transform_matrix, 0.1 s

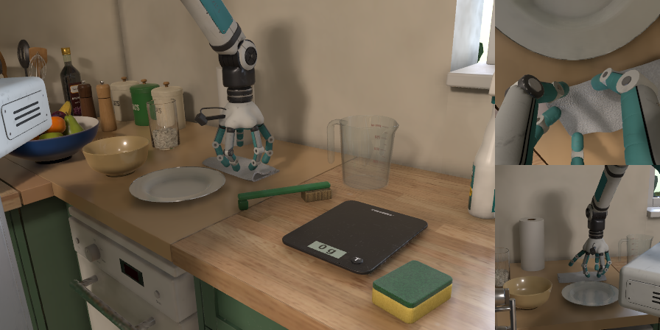R 538 -385 40, -1 1 -100, 85 -53 -1, 120, tips 0 -31 147, 39 -13 147, 69 95 130, -33 46 147, -29 -9 147. Camera -507 -408 390, 95 1 -32, -1 -100 -5
matrix: 0.526 0.850 -0.006 0.538 0.850 -0.526 0.007 -0.385 0.003 -0.008 -1.000 0.040; gripper: 0.120; thumb: 0.000 -0.031 0.147; index: 0.039 -0.013 0.147; middle: 0.069 0.095 0.130; ring: -0.033 0.046 0.147; little: -0.029 -0.009 0.147

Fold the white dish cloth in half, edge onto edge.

matrix: 0.526 0.850 -0.005 0.537 0.850 -0.526 0.007 -0.384 0.003 -0.008 -1.000 0.029; thumb: 0.000 -0.030 0.147; middle: 0.069 0.095 0.129; ring: -0.034 0.046 0.147
